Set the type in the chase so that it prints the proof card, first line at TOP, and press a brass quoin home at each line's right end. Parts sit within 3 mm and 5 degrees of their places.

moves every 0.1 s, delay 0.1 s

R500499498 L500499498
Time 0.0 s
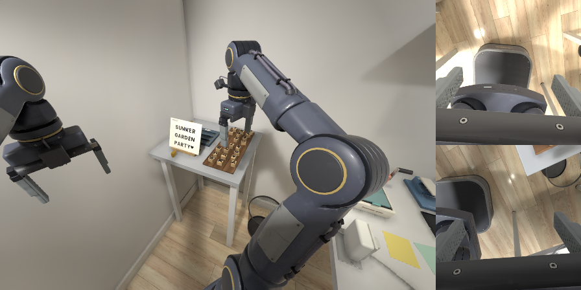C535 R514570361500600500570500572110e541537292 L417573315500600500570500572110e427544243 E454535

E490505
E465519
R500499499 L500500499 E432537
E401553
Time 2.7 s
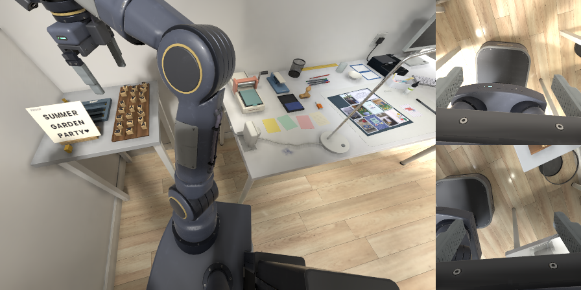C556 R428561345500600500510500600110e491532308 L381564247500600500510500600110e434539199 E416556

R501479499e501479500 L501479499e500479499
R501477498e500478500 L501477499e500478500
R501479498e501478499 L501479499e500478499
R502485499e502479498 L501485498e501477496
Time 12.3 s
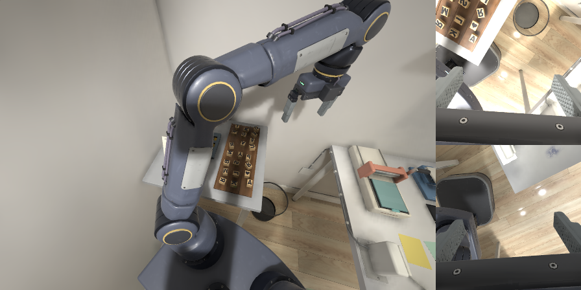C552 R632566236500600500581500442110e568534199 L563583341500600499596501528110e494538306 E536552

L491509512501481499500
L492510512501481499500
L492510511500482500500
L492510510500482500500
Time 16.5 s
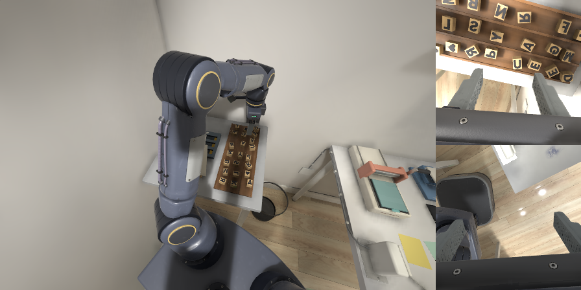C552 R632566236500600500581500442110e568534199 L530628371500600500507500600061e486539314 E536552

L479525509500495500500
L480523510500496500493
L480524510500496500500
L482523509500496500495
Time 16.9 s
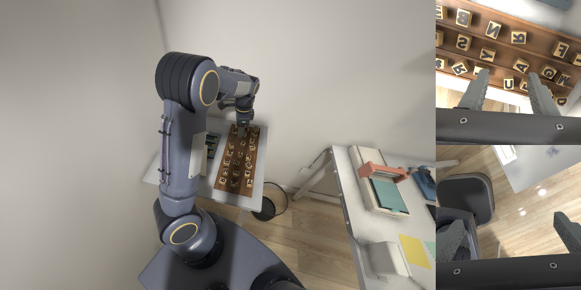C552 R632566236500600500581500442110e568534199 L523637375500600499502501600047e486540316 E536552

L485520507500497500500
L486516507501497500496
L488513506501497500500
L491511504
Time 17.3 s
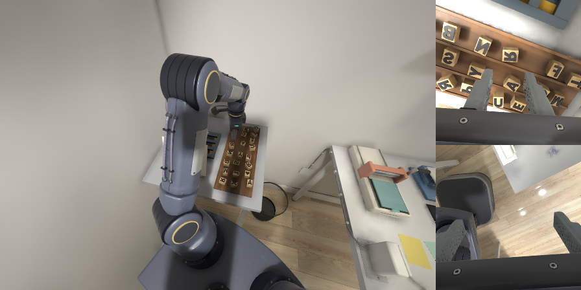C552 R632566236500600500581500442110e568534199 L517645378500600500497500600038e487543320 E536552

L495507502500499500500
hold
hold
hold
L499499499
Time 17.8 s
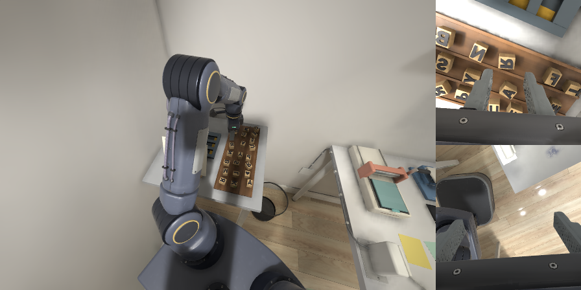C552 R632566236500600500581500442110e568534199 L515648379500600500495500600038e487544322 E536552

hold
L500501500
L500504500
L501509499
L501513499
L501516499
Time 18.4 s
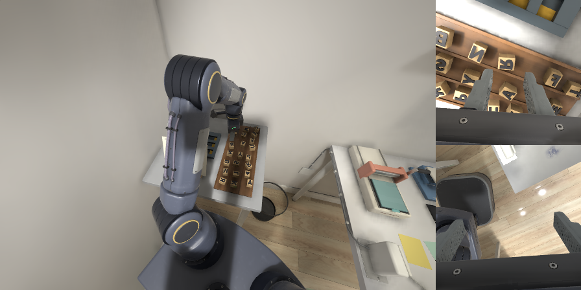C552 R632566236500600500581500442110e568534199 L516650379500600500495500600038e489545323 E536552

L501518499
L500518499
L500518499
L501517499
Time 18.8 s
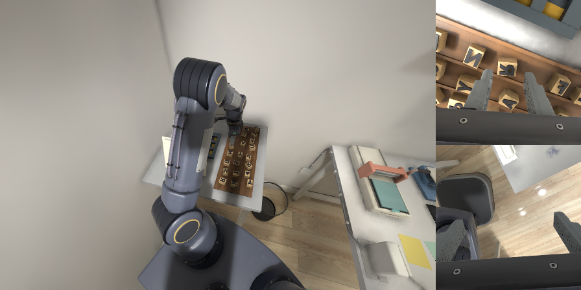C552 R632566236500600500581500442110e568534199 L516657379500600500495500600038e491547326 E536552

L501516498
L501513498
L500510499
L500506500
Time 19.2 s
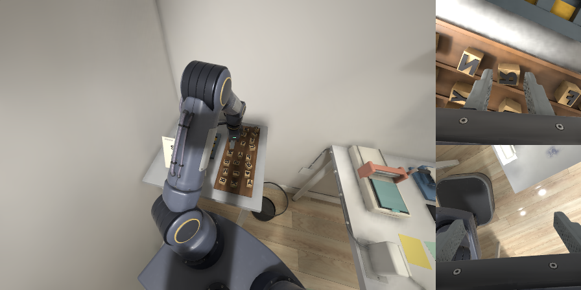C552 R632566236500600500581500442110e568534199 L517665378500600500495500600038e494550329 E536552

L500503499
L500501499
hold
hold
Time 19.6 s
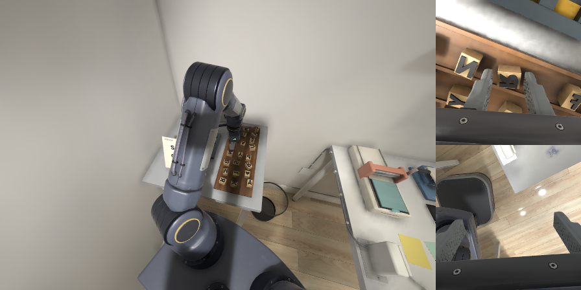C552 R632566236500600500581500442110e568534199 L517666378500600500495500600038e494551329 E536552

L499499500500500500485
hold
hold
hold
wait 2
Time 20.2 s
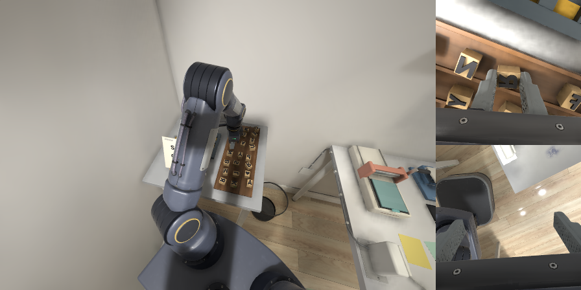C552 R632566236500600500581500442110e568534199 L517666379500600500495500600027e494551329 E536552

hold
L499500499500501500495
hold
L499500499500500500500
hold
L499498500
L499494500
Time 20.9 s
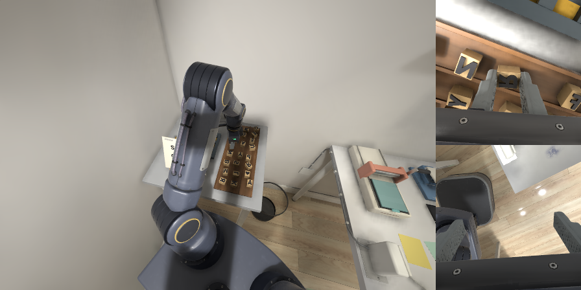C552 R632566236500600500581500442110e568534199 L517666379500600500496500600027e494551329 E536552

L500487500
L500479499
L497473501
L491469504500501500500
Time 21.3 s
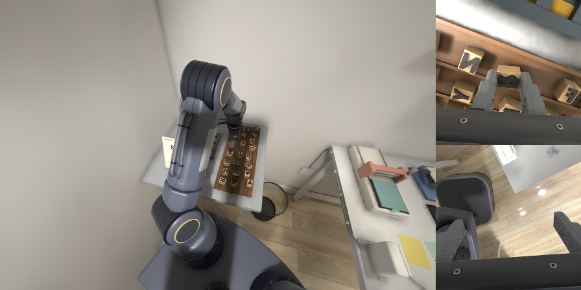C552 R632566236500600500581500442110e568534199 L517661378500600500496500600027e493549327 E536552

L483471507500503500500
L476477510500504500500
L470483512500505500500
L468488512500505500500
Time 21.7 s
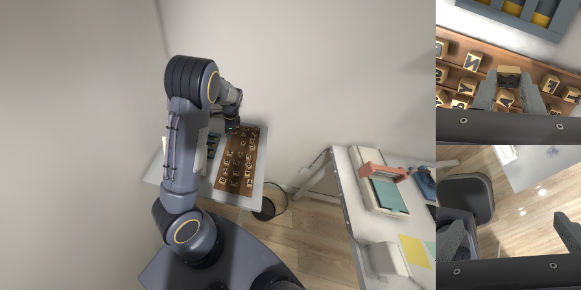C552 R632566236500600500581500442110e568534199 L511650381500600500499500600027e486545324 E536552

L466492512500505500500
L466494513500505500500
L465497513500506500500
L466499514500506500500
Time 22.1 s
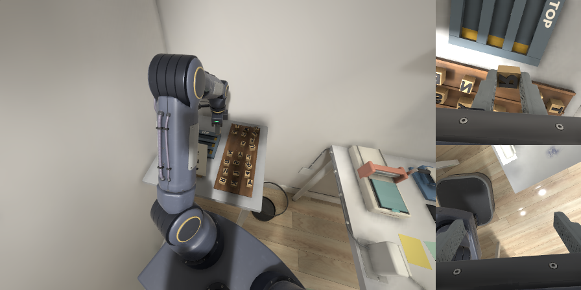C552 R632566236500600500581500442110e569534199 L497646387500600500507500600027e479544324 E536552

L467500514500505500500
L467500514500505501500
L469501513500505501500
L470501512501505500500
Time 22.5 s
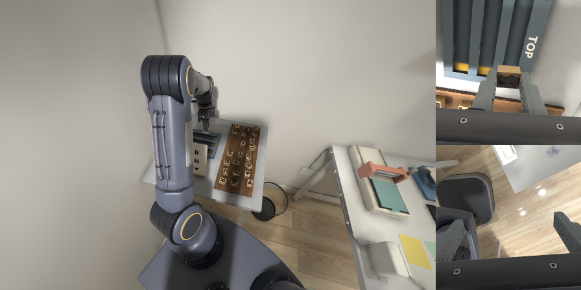C552 R632566236500600500581500442110e569534199 L483646393500600500515500599027e474546327 E536552

L473500511501505500500
L477500509500504500500
L485500506
L491500503500501500500
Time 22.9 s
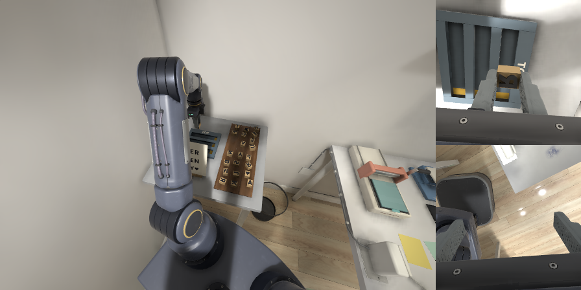C552 R632566236500600500581500442110e569534199 L472647398500600500522500598027e470548330 E536552

L495499501
hold
hold
hold
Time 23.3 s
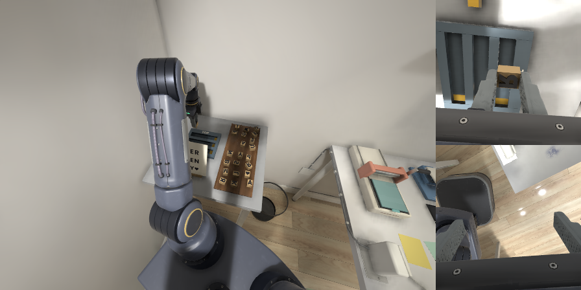C552 R632566236500600500581500442110e569534199 L470647399500600500523500597027e470549331 E536552

hold
hold
L501500499
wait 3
L499501499
L497503499
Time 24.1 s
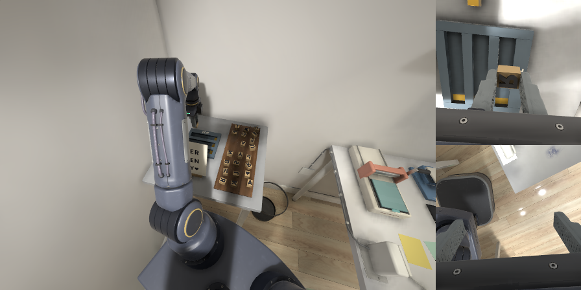C552 R632566236500600500581500442110e569534199 L470647399500600500523500597027e470549331 E536552

L496507499
L495511499
L494516499500501500500
L492517499
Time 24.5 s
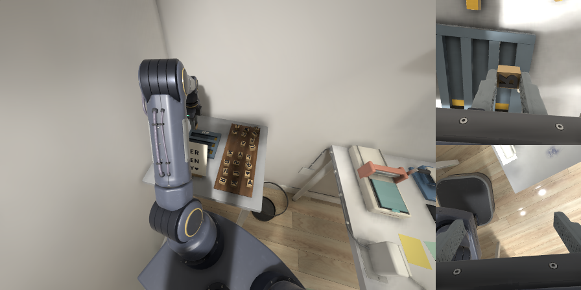C552 R633566236500600500581500442110e569534199 L468651399500600500523500597027e470550332 E536552

L492517499
L493515499
L495513499
L496510499
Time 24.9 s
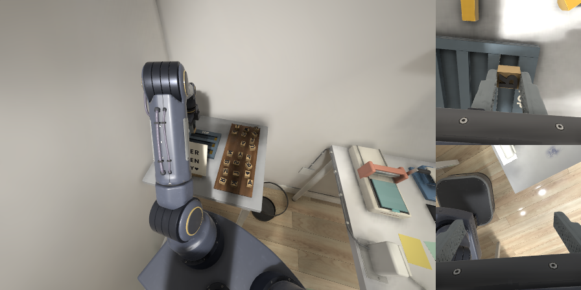C552 R632566236500600500581500442110e569534199 L465659399500600500523500597027e469553336 E536552

L497507499
L498504500
L499502500
hold
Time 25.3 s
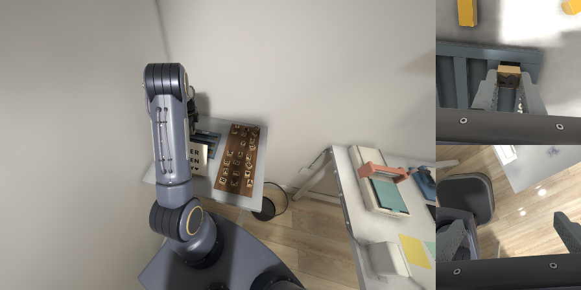C552 R632566236500600500581500442110e569534199 L465661399500600500523500597027e469554337 E536552

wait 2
L500500499
L500501499
L499502499
L499502500
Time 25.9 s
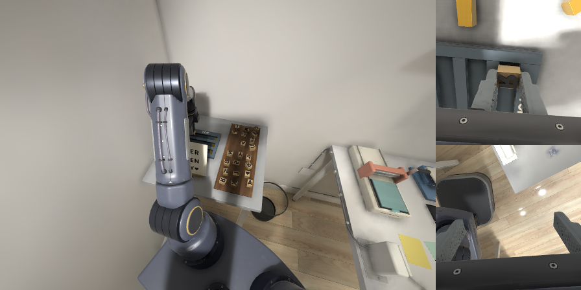C552 R632566236500600500581500442110e569534199 L465662399500600500523500597027e469554337 E536552

L500502500
L500501500
hold
hold
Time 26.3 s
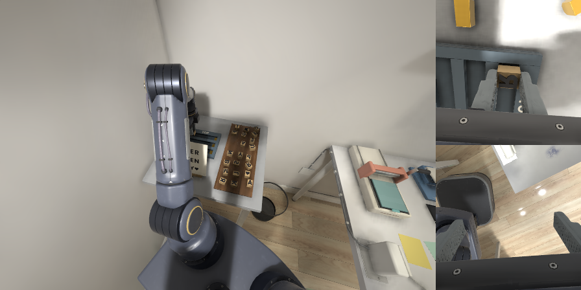C552 R633566236500600500581500442110e569534199 L465663399500600500523500597027e469555338 E536552

L499500500500501500500
L499501500
L499502499
L500503499
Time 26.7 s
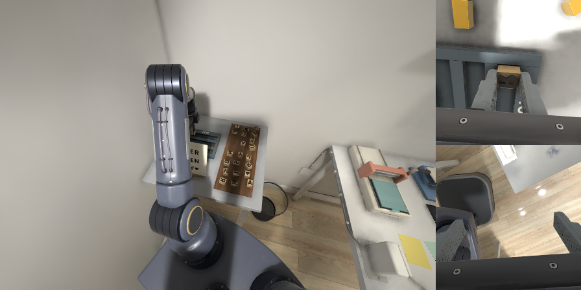C552 R632566236500600500581500442110e569534199 L464663399500600500524500597027e469555338 E536552

L500504499
L500504499
L500504499
L499504499
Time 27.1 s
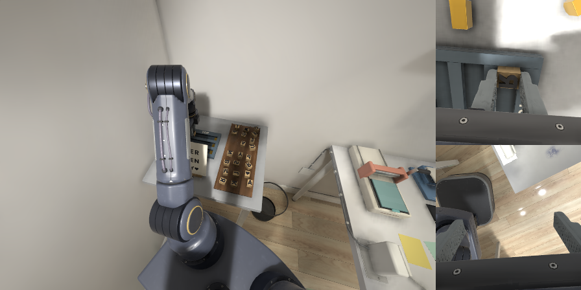C552 R632566236500600500581500442110e569534199 L464665399500600500524500597027e469556339 E536552

hold
hold
hold
L500499500500500500514
L499499500500500500509
